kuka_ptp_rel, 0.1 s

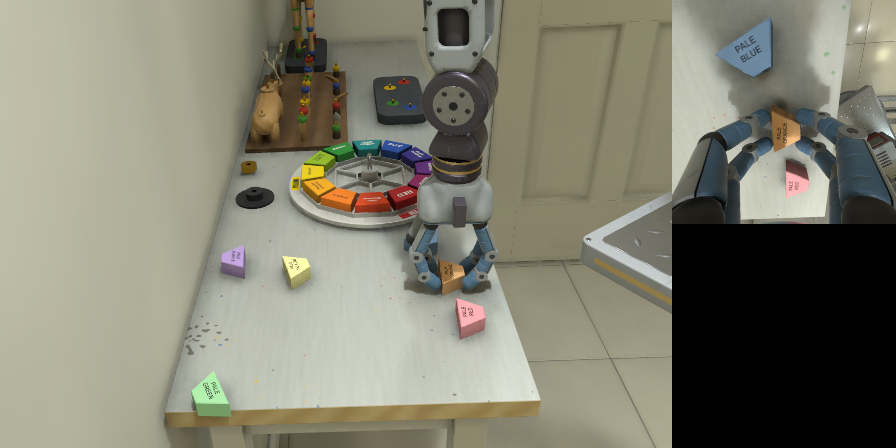R joints -31 49 136 -4 -4 161, 523 183 21, 0 0 -100, -59 -81 0, 28, tips 19 -23 147, 18 21 147, -18 21 146, -18 -22 146. Torso joints 520. Base. Camera 14 685 550, 71 -45 -54, -56 -83 -5

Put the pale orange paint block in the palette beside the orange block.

GRIP(21.9)
SET_thumb({thumb_x 0.0, thumb_y -1.0, thumb_z -1.0})
SET_index({index_x 0.0, index_y -0.2, index_z -1.0})
SET_middle({middle_x 0.0, middle_y -0.2, middle_z -1.0})
